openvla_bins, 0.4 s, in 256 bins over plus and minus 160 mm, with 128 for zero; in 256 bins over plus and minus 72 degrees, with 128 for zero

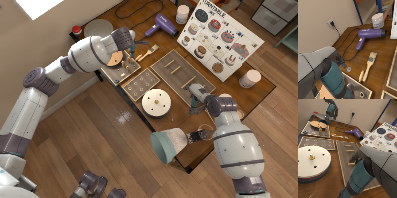R 212 3 890, -19 35 92, -15 -93 32, 83, tips 22 -13 152, 21 127 154, 9 54 93. L -96 -293 968, 3 36 93, 9 93 -36, 39, tips 22 -17 148, 22 -99 147, 8 -54 93. Base. Camera 1695, -1 -34 -94

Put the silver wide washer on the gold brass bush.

133 126 129 127 128 122 182 128 128 128 128 129 127 128 128 128 105 84 173 128 119 108 59 129 124 124 130 133 121 128 128 128 128 128 128
